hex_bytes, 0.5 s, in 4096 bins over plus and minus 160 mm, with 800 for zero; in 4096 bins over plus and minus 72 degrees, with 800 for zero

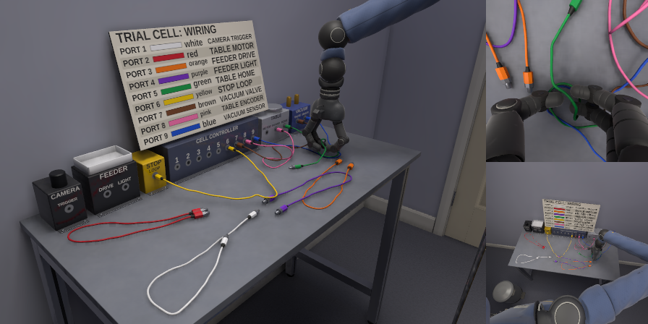R 270 484 1166, 0 100 1, -73 0 68, 9, tips 0 -17 158, 15 15 160, -15 15 159. Camera 505, 0 41 91, 100 0 0

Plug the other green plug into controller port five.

8108077458018017E2E38800800800800800800800800800
